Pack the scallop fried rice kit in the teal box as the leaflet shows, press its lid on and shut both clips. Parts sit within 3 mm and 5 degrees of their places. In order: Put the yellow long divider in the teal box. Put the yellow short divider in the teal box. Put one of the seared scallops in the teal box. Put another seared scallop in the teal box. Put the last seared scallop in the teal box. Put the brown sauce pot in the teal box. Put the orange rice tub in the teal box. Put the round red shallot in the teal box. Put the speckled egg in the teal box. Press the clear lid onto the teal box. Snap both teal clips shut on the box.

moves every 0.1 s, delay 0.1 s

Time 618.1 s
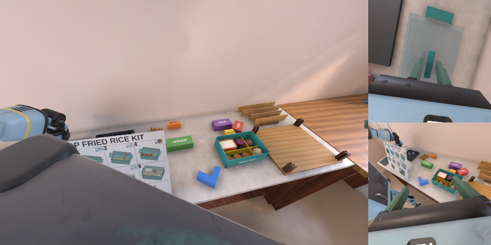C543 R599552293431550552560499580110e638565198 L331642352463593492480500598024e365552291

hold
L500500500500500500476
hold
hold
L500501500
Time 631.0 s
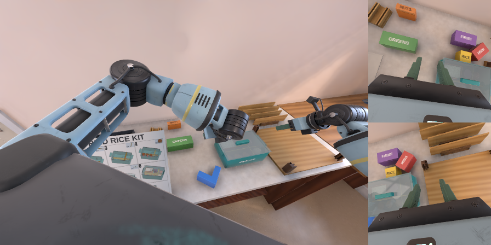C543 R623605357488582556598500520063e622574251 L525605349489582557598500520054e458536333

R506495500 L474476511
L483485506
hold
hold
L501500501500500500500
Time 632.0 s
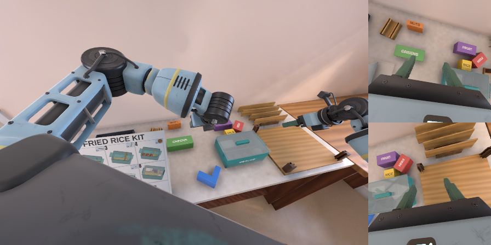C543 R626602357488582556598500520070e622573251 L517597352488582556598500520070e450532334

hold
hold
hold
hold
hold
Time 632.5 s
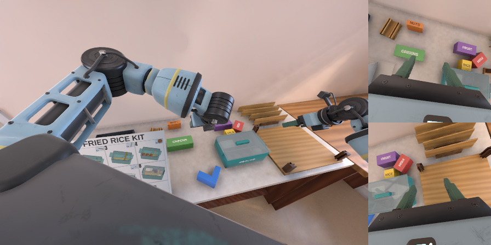C543 R626602357488582556598500520070e622573251 L517597352488582556598500520070e450532334

done
